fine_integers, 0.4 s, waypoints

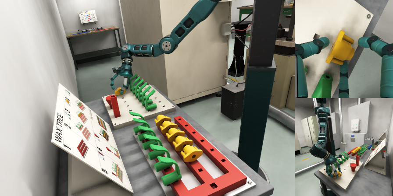R 615 147 908, 33 31 -89, 72 -69 2, 62, tips 0 -40 152, 34 20 152, -34 20 152. Base. Camera -58 1035 1369, 43 -78 -44, -90 -43 -13
61530,14659,90790,-26755,-11451,-6525,6233,0,-3983,15214,3417,1973,15223,-3388,1956,15244,0,0,0

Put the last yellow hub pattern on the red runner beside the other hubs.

61536,14660,90581,-26762,-11450,-6538,5740,0,-3583,15214,3017,1773,15223,-2988,1756,15244,-16,-2,2
